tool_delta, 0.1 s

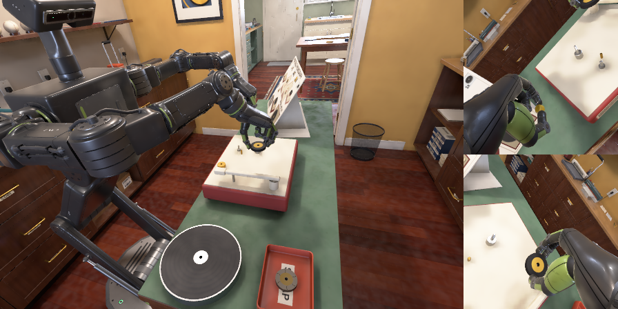R 45 368 613, 0 100 0, 98 0 22, 41, tips 15 20 124, 24 76 125, 6 76 125, -10 42 56, -22 42 51. L 25 385 903, 0 100 -1, -83 0 56, 4, tips 18 -33 106, 19 -60 108, 6 -44 65, -10 -42 58, -22 -41 52. Base. Camera 1377, -5 55 84, 100 9 0

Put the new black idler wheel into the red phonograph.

R552489501501500484485t501516497i499492499m500493498r500500500l501499501 L500500500500500500497t500497498i500505498m500500501r500500500l500500500 B500500500
